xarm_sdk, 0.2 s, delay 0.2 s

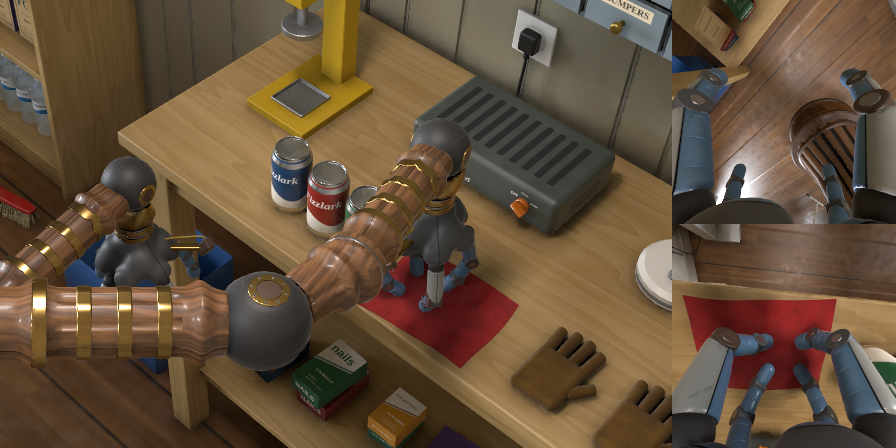R 829 -470 899, 0 0 -100, 64 77 0, 50, tips 0 -35 179, 34 0 179, 0 35 179, -35 0 179. L 580 -92 745, 0 0 -100, 0 -100 0, 195, tips 0 110 179, 110 0 179, 0 -110 179, -110 0 179. Camera -126 -1095 2199, 53 45 -72, 67 -74 4
right.set_servo_cartesian([828.7, -469.5, 898.7, -179.8, 0.2, 140.4])
right.set_gripper_position(216)
right.move_thumb(0.0, -34.6, 178.7)
right.move_index(34.5, 0.3, 178.8)
right.move_middle(-0.1, 34.6, 178.8)
right.move_ring(-34.7, 0.0, 178.8)
left.set_servo_cartesian([580.3, -91.7, 744.9, -179.9, 0.1, 0.0])
left.set_gripper_position(850)
left.move_thumb(0.0, 109.7, 178.8)
left.move_index(109.8, 0.0, 178.8)
left.move_middle(0.0, -109.8, 178.8)
left.move_ring(-109.8, 0.0, 178.8)

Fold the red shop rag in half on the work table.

right.set_servo_cartesian([816.2, -480.0, 897.1, -179.9, 0.1, 155.8])
right.set_gripper_position(214)
right.move_thumb(0.0, -34.5, 178.7)
right.move_index(35.5, 0.3, 178.8)
right.move_middle(0.0, 34.8, 178.9)
right.move_ring(-34.7, 0.0, 178.9)
left.set_servo_cartesian([580.1, -91.8, 744.9, -179.9, 0.1, 0.0])
